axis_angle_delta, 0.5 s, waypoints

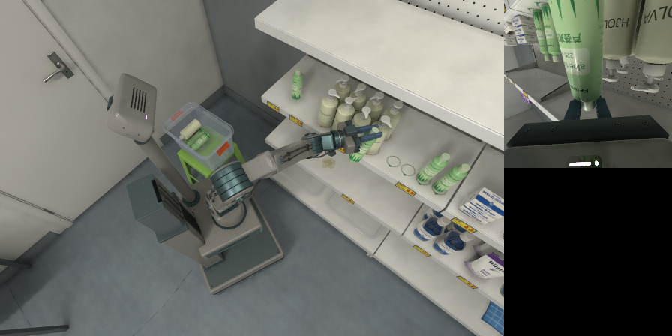R 639 -119 1103, 96 -29 5, 30 95 -9, 24. Base. Camera 83 -446 1890, 13 45 -88, 90 -43 -9

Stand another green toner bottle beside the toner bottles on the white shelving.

position: 5.7 -10.0 0.0; rotation: -0.07 -0.61 -0.79 22.9; gripper: 0.0
base: 0.0 0.0 0.0
